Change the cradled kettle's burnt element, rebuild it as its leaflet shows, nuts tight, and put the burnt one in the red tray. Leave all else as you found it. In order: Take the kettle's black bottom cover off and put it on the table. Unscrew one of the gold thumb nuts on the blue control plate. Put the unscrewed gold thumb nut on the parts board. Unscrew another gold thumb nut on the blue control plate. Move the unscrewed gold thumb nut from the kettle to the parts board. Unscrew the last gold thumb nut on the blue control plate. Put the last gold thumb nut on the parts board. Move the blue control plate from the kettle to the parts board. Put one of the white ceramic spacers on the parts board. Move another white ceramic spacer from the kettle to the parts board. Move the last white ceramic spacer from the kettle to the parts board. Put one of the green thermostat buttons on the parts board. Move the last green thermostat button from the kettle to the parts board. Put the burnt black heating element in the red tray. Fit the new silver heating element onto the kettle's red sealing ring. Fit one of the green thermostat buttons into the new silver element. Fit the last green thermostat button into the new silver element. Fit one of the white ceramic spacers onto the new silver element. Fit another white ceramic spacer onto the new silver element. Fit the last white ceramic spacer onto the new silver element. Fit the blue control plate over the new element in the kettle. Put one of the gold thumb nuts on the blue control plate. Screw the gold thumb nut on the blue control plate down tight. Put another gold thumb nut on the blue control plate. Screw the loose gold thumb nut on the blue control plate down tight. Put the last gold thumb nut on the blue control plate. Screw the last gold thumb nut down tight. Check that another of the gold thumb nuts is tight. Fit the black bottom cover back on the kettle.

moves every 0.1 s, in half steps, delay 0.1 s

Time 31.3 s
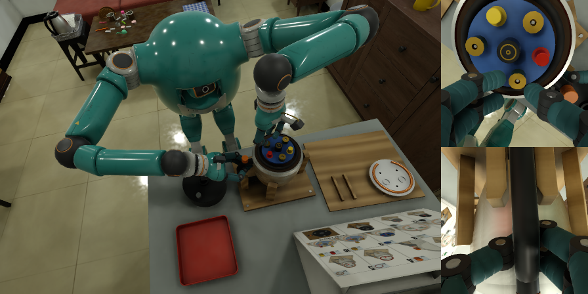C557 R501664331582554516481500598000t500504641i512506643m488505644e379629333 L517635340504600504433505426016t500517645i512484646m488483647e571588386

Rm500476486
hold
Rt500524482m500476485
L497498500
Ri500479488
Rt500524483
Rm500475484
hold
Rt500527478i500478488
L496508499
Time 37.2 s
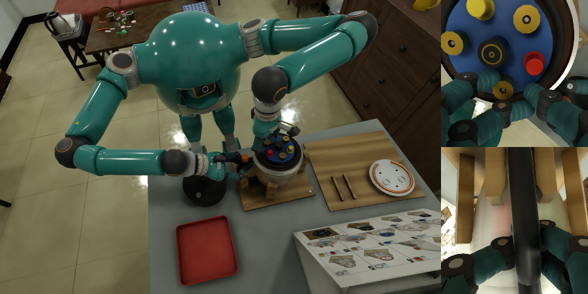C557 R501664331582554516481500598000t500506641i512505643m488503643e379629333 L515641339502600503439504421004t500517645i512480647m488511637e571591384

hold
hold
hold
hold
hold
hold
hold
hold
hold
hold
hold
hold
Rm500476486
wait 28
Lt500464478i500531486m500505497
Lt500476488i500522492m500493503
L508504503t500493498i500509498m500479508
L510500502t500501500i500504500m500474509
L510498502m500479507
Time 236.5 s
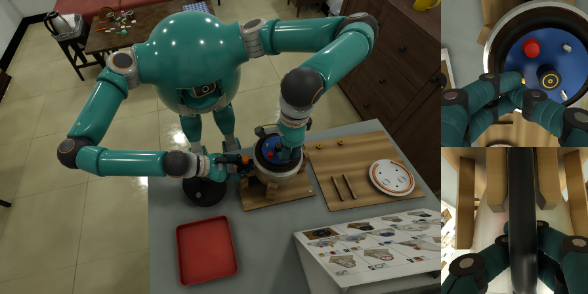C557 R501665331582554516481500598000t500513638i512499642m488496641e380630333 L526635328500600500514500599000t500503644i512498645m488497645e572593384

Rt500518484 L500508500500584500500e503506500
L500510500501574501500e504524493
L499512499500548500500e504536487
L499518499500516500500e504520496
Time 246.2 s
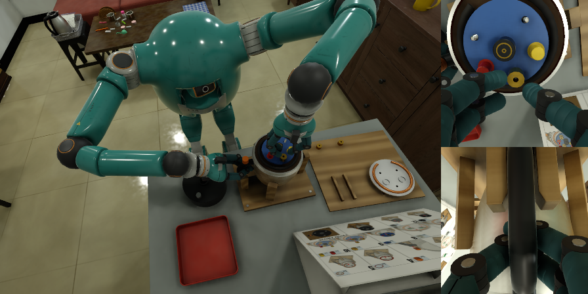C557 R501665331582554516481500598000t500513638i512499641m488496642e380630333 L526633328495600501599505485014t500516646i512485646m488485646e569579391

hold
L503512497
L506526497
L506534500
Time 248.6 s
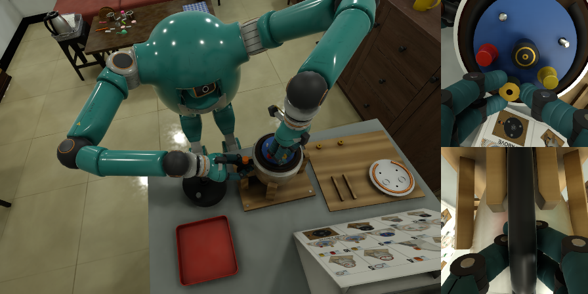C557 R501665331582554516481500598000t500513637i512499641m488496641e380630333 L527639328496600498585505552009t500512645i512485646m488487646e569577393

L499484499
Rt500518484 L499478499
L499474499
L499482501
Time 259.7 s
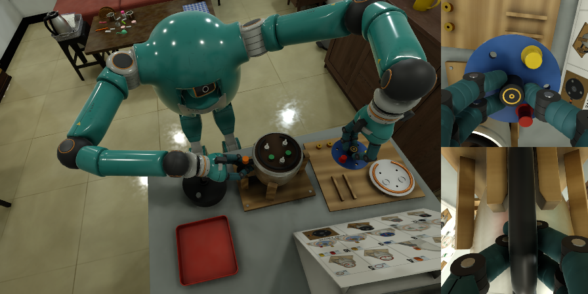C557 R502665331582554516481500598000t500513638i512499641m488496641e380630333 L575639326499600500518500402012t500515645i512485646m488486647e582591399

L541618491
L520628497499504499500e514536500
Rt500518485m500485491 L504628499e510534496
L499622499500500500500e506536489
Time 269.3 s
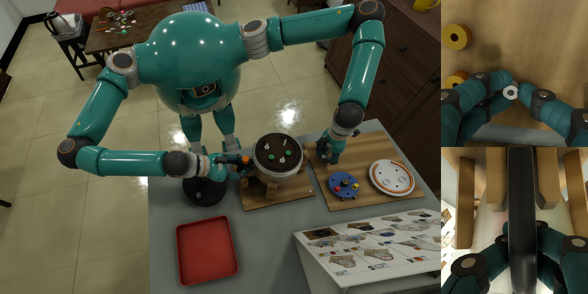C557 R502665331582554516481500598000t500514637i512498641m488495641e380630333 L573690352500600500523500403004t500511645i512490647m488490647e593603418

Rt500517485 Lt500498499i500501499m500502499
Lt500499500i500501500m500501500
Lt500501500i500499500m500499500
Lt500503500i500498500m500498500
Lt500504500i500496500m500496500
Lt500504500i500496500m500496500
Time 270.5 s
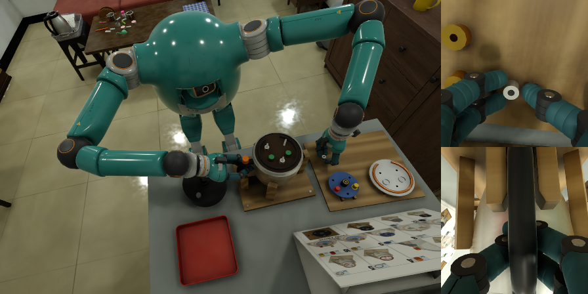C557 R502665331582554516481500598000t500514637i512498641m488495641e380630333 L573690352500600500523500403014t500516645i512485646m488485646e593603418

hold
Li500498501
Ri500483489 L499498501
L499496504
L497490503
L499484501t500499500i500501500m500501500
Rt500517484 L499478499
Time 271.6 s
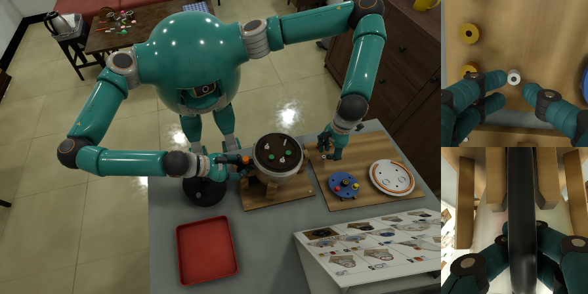C557 R502665331582554516481500598000t500514637i512498641m488495641e380630333 L573681353500600500523500403012t500515645i512486647m488485647e593601421

Rt500517485 L499394499500502500500t500501500i500499500m500501500
L497384497500512500500i500499500
L494382497501520501500i500499500e493476501
L480382494503528500500e489470489
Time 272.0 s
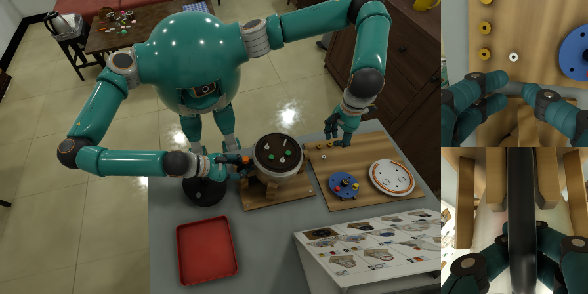C557 R502665331582554516481500598000t500514637i512498641m488495641e380630333 L572655353499600499515500401012t500515645i512486646m488487646e592597425

L462390490501534499500
L435410485500538500500
L413432479500538500500
L394462475501536499500
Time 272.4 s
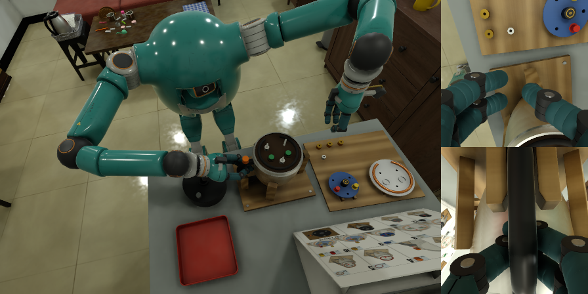C557 R502665331582554516481500598000t500514638i512498641m488495641e380630333 L562636351499600499491499400012t500515645i512486646m488487646e590592421

Rt500518484 L384486473500536500500e464466435
L381500473501536501500
L381500473500536500500
Rt500517485 L389504475499536501500
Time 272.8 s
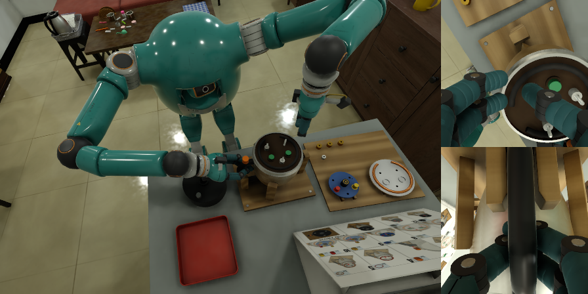C557 R502665331582554516481500598000t500514637i512498641m488495641e380630333 L537633345500600500464500407012t500515645i512486646m488487646e582585406

L403506478500536503500e454482442
L429512485501532501500
L456516490499526501500
L480514494499514501500
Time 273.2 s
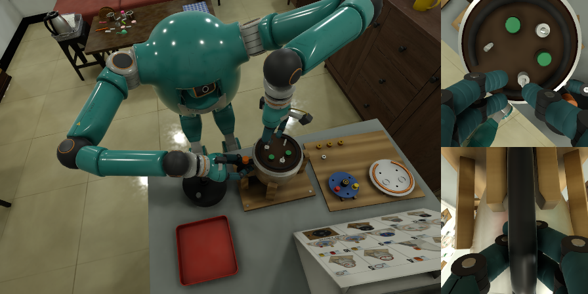C557 R502665331582554516481500598000t500514637i512498641m488495641e380630333 L519635341500600500442501418012t500515645i512486646m488487646e573581393

L493504499
Rt500517484
hold
L499504499
Ri500483489 L494518494
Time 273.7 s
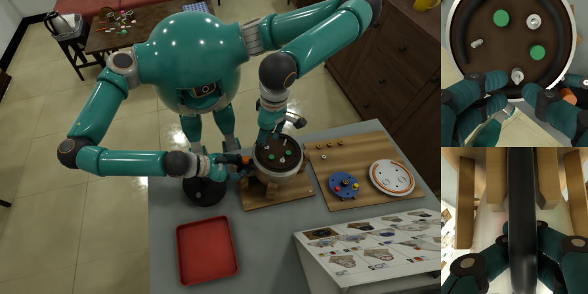C557 R502665331582554516481500598000t500514638i512498641m488495641e380630333 L517636340500600500439500421012t500515645i512486646m488487646e572582391

L490534493
L490544496
Rt500517485i500483490m500485491 L496544499
L500528500
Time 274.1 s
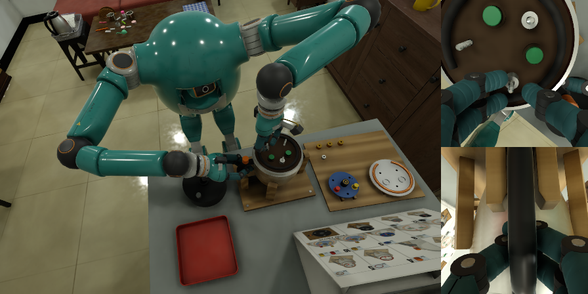C557 R502665331582554516481500598000t500514637i512498641m488495641e380630333 L516642339500600500439500421012t500515645i512486646m488487646e571584389

hold
hold
Lt500497500i500504500m500503500
Lm500504500
Lt500496500i500504500
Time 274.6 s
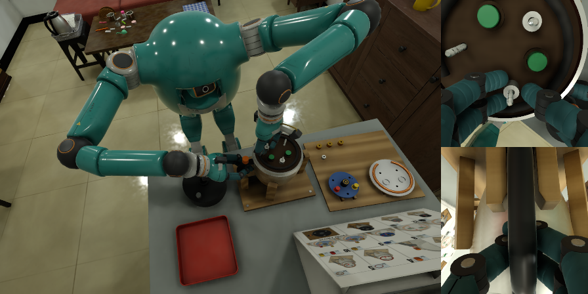C557 R502665331582554516481500598000t500514637i512498641m488495641e380630333 L516645339500600500439499421010t500515645i512487646m488487646e572585389

L497500500t500496500i500505500m500504500
L497496500t500501500m500499500
Rt500518484 L497490500t500499500i500501500m500501500
L499484499t500497499i500501499m500502499
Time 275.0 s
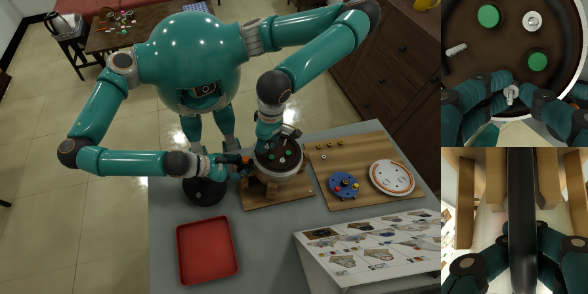C557 R502665331582554516481500598000t500513638i512498641m488495641e380630333 L516645339500600500439500421005t500512645i512491647m488489647e572585389

L499478499t500497499
Rt500517485 L499472499t500497499i500503499m500503499
L499466499i500503499
L499466499e491482506
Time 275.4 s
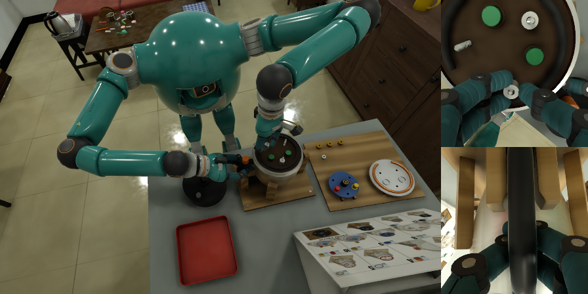C557 R502665331582554516481500598000t500514637i512498641m488495641e380630333 L516641339500600500439500421005t500512645i512490647m488490646e571584389

L499478499
Ri500483489
hold
Rt500517484
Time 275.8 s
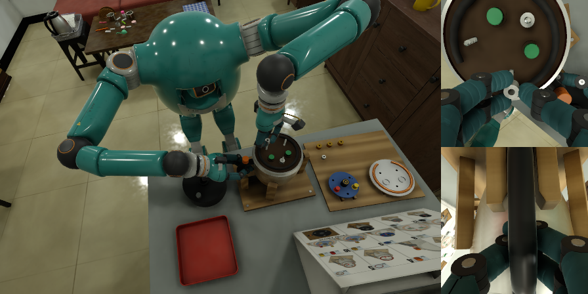C557 R502665331582554516481500598000t500514638i512498641m488495641e380630333 L516636339500600500439500421004t500512645i512491647m488490646e570582390

L501498501
L518492504501502499500
Ri500483490 L542484509
L573484515500502500500
L599490521
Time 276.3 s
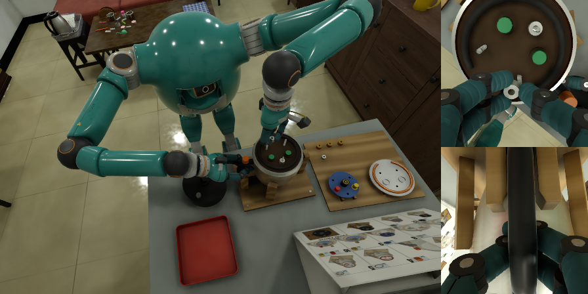C557 R502665331582554516481500598000t500514637i512498641m488495641e380630333 L521634340500600500438500421004t500512645i512491647m488490646e573582393

Rt500517485 L611496525500502500500
L614500525500504500500e546522573
L614500522
L616500524
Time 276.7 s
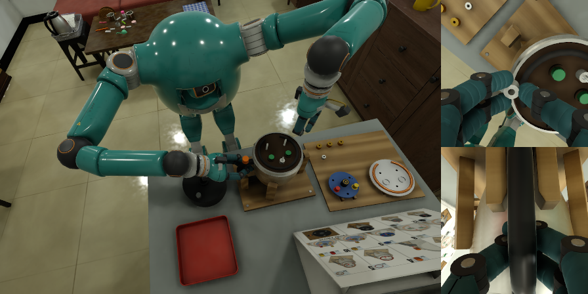C557 R502665331582554516481500598000t500514637i512498641m488495641e380630333 L544633345499600500437499422004t500512645i512491647m488490646e584587408

L614506525501502499500
L610516524
L597544519
L580572516499502499500
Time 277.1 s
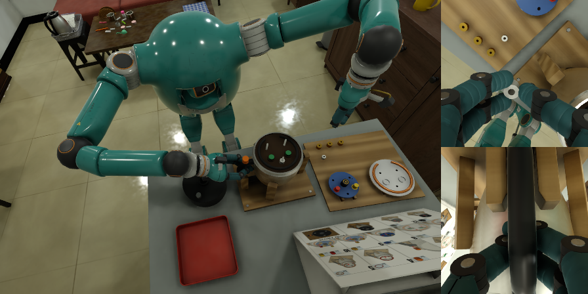C557 R502665331582554516481500598000t500514637i512498641m488495641e380630333 L569635351499600500436500423004t500512645i512491647m488490646e590593421

L554594512499504499500
Rt500518484 L530608507
L513616504
L503618503
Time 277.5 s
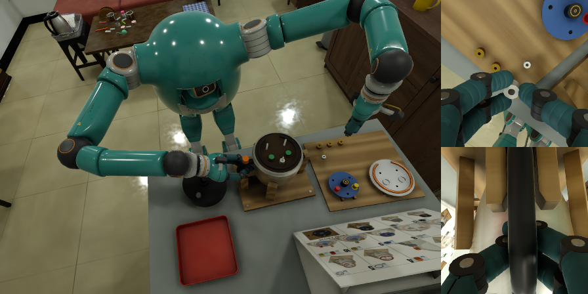C557 R502665331582554516481500598000t500514637i512498641m488495641e380630333 L583657354500600500435500424004t500512645i512491647m488490646e593600428

Rt500517485 L499616501e500508486
L497606500
L499586499
L499570501
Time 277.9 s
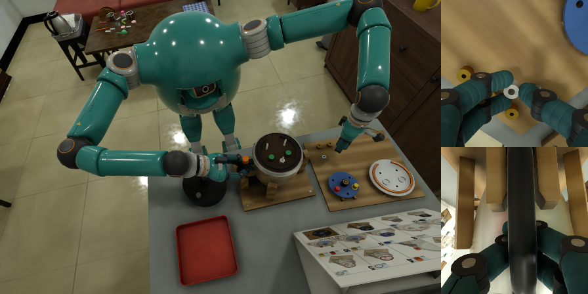C557 R502665331582554516481500598000t500514637i512498641m488495641e380630333 L583679354500600500435500424004t500512645i512491647m488490646e593601426

L497540500500500500500
Ri500483489 L499516499
L499506499
Rt500517484 L500504500
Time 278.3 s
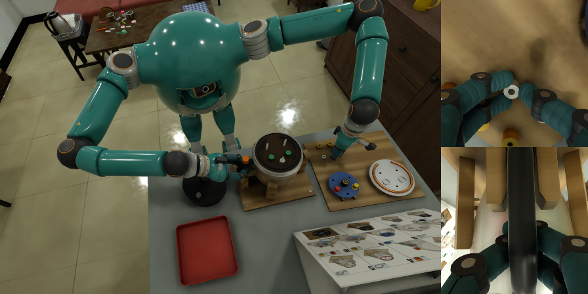C557 R502665331582554516481500598000t500514638i512498641m488495641e380630333 L583689354500600500434500424004t500512645i512491647m488490646e593603423

hold
Li500502499
Lt500499500i500501500m500501500
Ri500484490 Lt500501500i500499500m500499500
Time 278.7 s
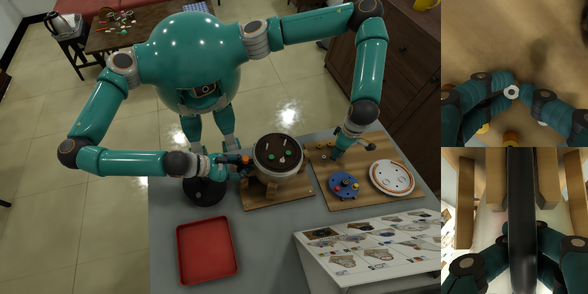C557 R502665331582554516481500598000t500514637i512498641m488495641e380630333 L583690354500600500434500424004t500512645i512491647m488490646e594603423

Rt500517485 Lt500502500i500498500m500498500
Lt500504500i500496500m500496500
hold
Lt500503500i500497500
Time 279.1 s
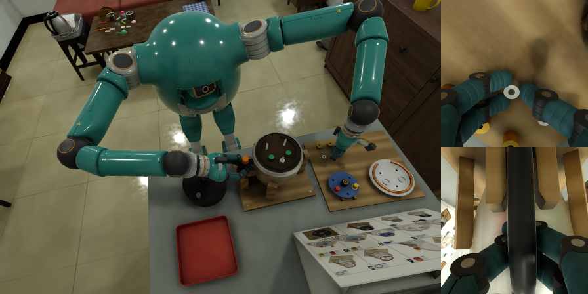C557 R502665331582554516481500598000t500514637i512498641m488495641e380630333 L583690354500600500434500424009t500514645i512488646m488488646e594603423

hold
Lt500502500
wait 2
L499498501
Rt500518484 L500494503
L500488500t500499500i500498500
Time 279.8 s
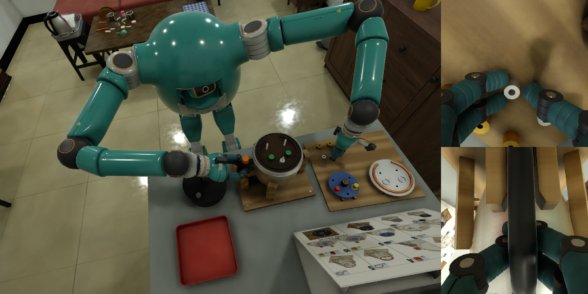C557 R502665331582554516481500598000t500513638i512498641m488495641e380630333 L583690355500600500434500424013t500517645i512487646m488486646e594603423

L499484499m500499500
Rt500517485 L500480500i500499500
L500472500t500501500m500500501
L499456499t500498499i500503499m500503499
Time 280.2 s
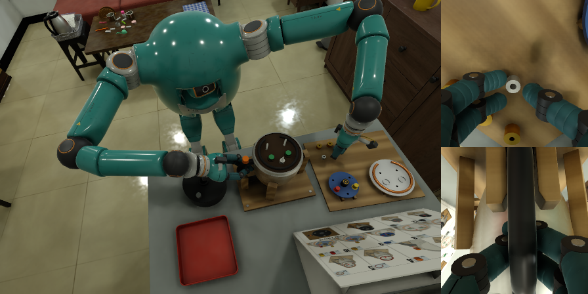C557 R502665331582554516481500598000t500514637i512498641m488495641e380630333 L583687355500600500434500424013t500516645i512485646m488486647e594603424

L499440499t500499500i500501500m500501500
L499414499t500498500i500502500m500502499
Rm500485490 L499388499t500498500i500501500
L496378499500502500500t500500501i500500501m500499500
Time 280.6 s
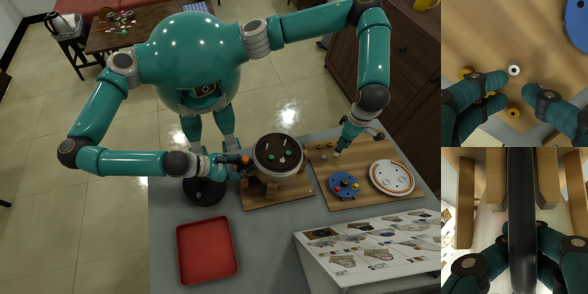C557 R502665331582554516481500598000t500514637i512498641m488495641e380630333 L583673354500600500434500424011t500515645i512486646m488487646e594601427

Rt500517484 L492376494
Rm500485491 L476380487501502499500i500499500
L456390478e485468462
L430414468503502500500
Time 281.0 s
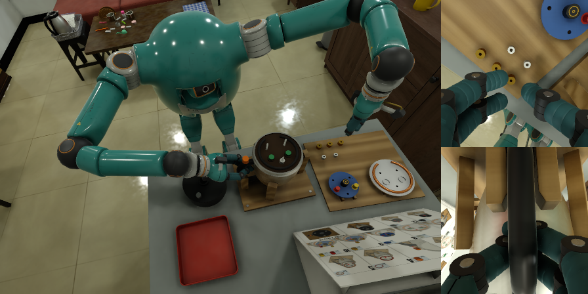C557 R502665331582554516481500598000t500514638i512498641m488495641e380630333 L580644353500600499433500425011t500515646i512486647m488486646e592596425

Rm500486491 L406440458
L393472451501502499500
Rt500517485 L386492449500504500500
L383502449e458474423
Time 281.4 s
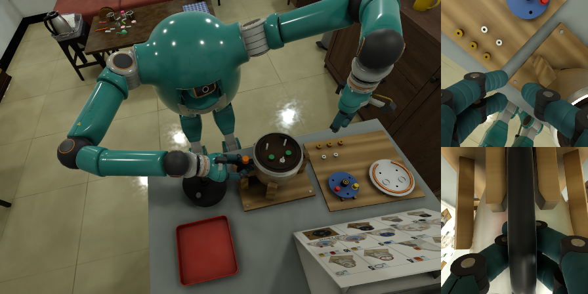C557 R502665331582554516481500598000t500514637i512498641m488495641e380630333 L562633345500600500432501426012t500515646i512486646m488486646e587590413

L386502449500502500500e453472426
L392502452500502500500
L403506455500502500500
L428512467499502501500
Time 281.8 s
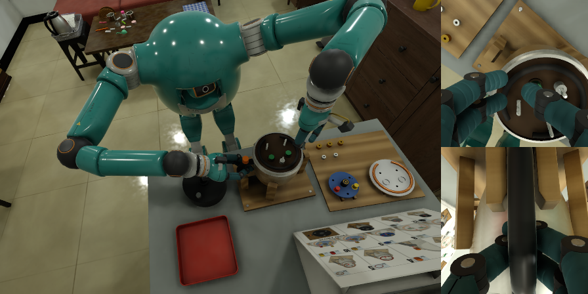C557 R502665331582554516481500598000t500514637i512498641m488495641e380630333 L535633333501600501431501428012t500515646i512486646m488486646e574585393

L455518480499502501500
L480512491
Rt500518484 L492504497
hold
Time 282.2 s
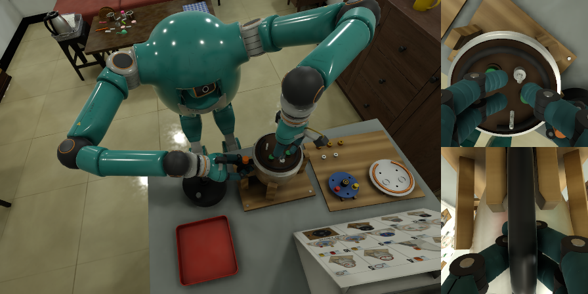C557 R502665331582555516481500598000t500514638i512498641m488495641e380630333 L527636329500600500430501429012t500515646i512486646m488486646e571585388

hold
L496518496
Rt500517485 L493536490
L492546491
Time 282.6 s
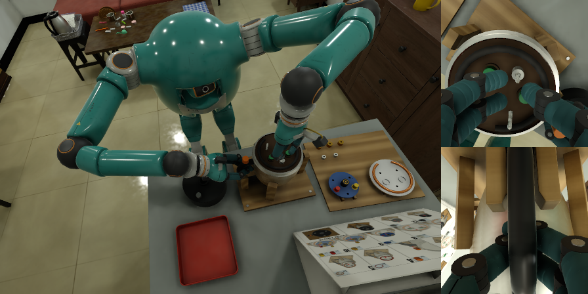C557 R502665331582554516481500598000t500514637i512498641m488495641e380630333 L526639329500600500430500429012t500515646i512486646m488486646e571586387

L494544497e500508494
L499528499
hold
Rt500517484 Lt500503501
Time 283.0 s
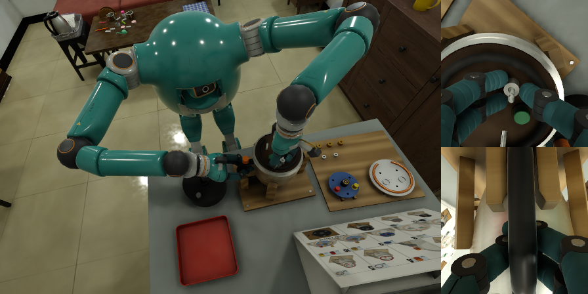C557 R502665331582554516481500598000t500514638i512498641m488495641e380630333 L526645328500600500430500429009t500512645i512486646m488486646e571587387

Lt500498501i500504500m500504500
Lt500497501
Lt500497501i500505500m500504500
Lt500502500i500501500m500502500
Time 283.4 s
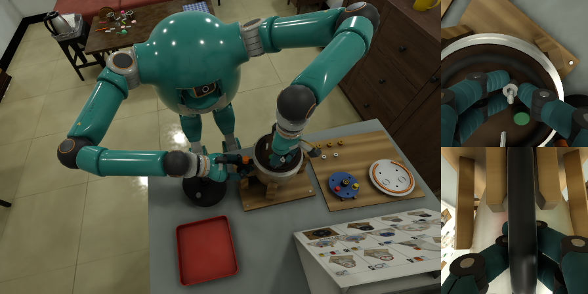C557 R502665331582554516481500598000t500514637i512498641m488495641e380630333 L526646328500600500430500429005t500511645i512488647m488488646e571587387

Rm500486492 L500502500t500498499i500502499m500502499
Rt500517485
Lt500496499i500502499m500502499
L499498499
Rm500485491 L499494499
L499488499
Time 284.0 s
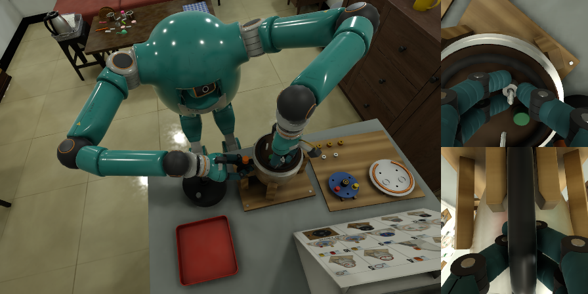C557 R502665331582554516481500598000t500514637i512498641m488495641e380630333 L526645328500600500430500428004t500510645i512489647m488490646e571587387

L500484500
L500480500
L499474499
Rt500518484 L499466499
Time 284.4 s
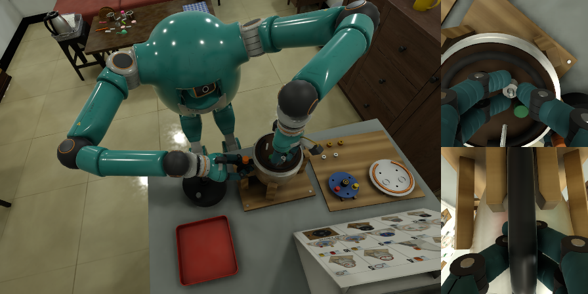C557 R502665331582554516481500598000t500514638i512498641m488495641e380630333 L526641328500600500430500428004t500510645i512489647m488490646e571586387

L499464499
L497478500
L497494500
Rt500517485
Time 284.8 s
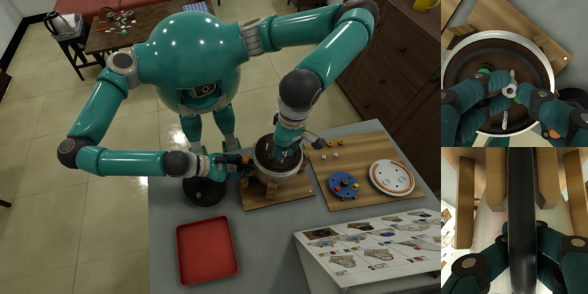C557 R502665331582554516481500598000t500514637i512498641m488495641e380630333 L526636328500600500430500429004t500510645i512489647m488489646e570585387

hold
L503498500500502500500
L521490507500512500500
Rt500517484 L545482517500522500500
L573484532500526500500
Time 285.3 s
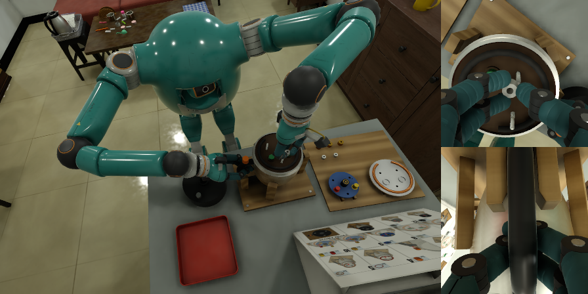C557 R502665331582554516481500598000t500514638i512498641m488495641e380630333 L531634330500600500424500435004t500510645i512489647m488489646e573585390

L596492541500528500500e552512567
L611496545500528500500e552514575
L613498546500528500500
L613500546501526499500
